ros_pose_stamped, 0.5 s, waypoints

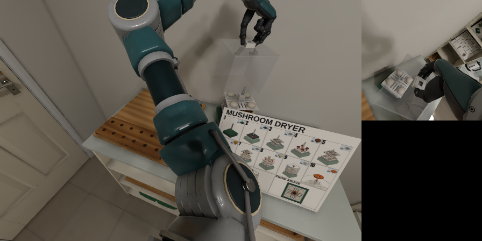R 62 -691 456, 4 -1 -100, -88 -47 -3, 28, tips 15 25 124, 24 68 126, 6 68 125, -10 42 56, -22 41 51. Base. Head -68 45. Camera 82 -82 612, 26 -65 -71, -93 -37 0
pose: {position: {x: 0.0615, y: -0.6909, z: 0.4563}, orientation: {x: -0.858, y: 0.514, z: -0.020, w: 0.008}}
gripper: {position: 0.0284}
thumb: {thumb_x: 0.0154, thumb_y: 0.0247, thumb_z: 0.1241}
index: {index_x: 0.0236, index_y: 0.0681, index_z: 0.1256}
middle: {middle_x: 0.0062, middle_y: 0.0681, middle_z: 0.1254}
ring: {ring_x: -0.0104, ring_y: 0.0425, ring_z: 0.0560}
little: {little_x: -0.0219, little_y: 0.0415, little_z: 0.0512}
base: {forward: 0.0000, left: 0.0000, turn_left: 0.000}
head: {pan: -1.186, tilt: 0.785}

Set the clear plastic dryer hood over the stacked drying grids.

pose: {position: {x: 0.0024, y: -0.6975, z: 0.4477}, orientation: {x: -0.806, y: 0.591, z: -0.020, w: 0.008}}
gripper: {position: 0.0135}
thumb: {thumb_x: 0.0171, thumb_y: 0.0492, thumb_z: 0.1162}
index: {index_x: 0.0225, index_y: 0.0542, index_z: 0.1213}
middle: {middle_x: 0.0053, middle_y: 0.0554, middle_z: 0.1202}
ring: {ring_x: -0.0106, ring_y: 0.0427, ring_z: 0.0557}
little: {little_x: -0.0211, little_y: 0.0406, little_z: 0.0518}
